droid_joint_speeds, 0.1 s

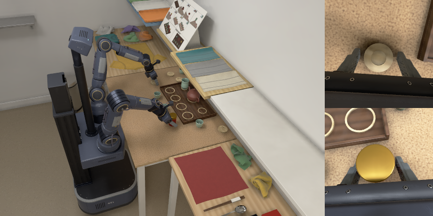R joints -4 10 9 124 -75 27 70, 481 -193 824, 64 -3 -77, -4 -100 0, 66. L joints -6 17 -9 100 -27 43 19, 514 280 820, 34 4 -94, 14 -99 0, 75. Torso joints 314. Base. Camera -40 -1308 1993, 28 70 -65, 94 -34 3

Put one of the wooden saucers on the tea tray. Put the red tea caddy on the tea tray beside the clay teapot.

[0.00, 0.01, 0.00, -0.02, 0.03, 0.01, -0.03, 0.44, 0.00, 0.00, 0.00, 0.00, 0.00, 0.01, 0.00, 0.37, 0.000, 0.000, 0.000, 0.00]
